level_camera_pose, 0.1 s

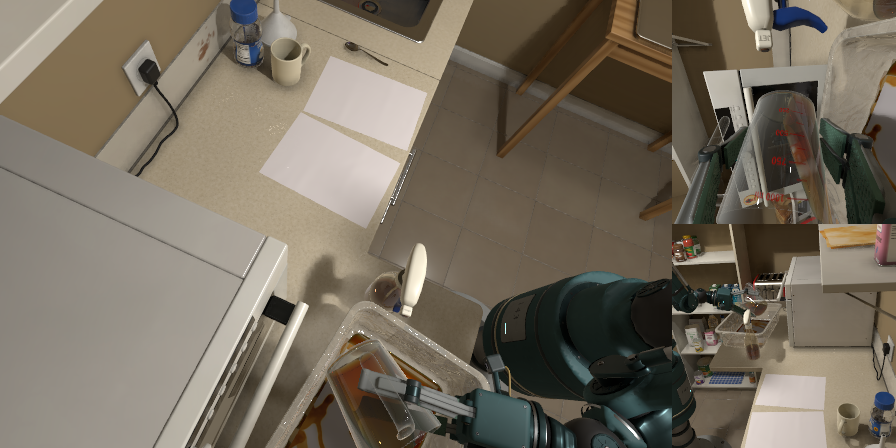R 132 625 -22, -93 25 26, 21 96 -18, 115. Camera 858, 11 93 36, 99 -12 0
R533656244407525526521596482115

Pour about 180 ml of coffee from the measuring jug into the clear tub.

R533655244406523526519597484106
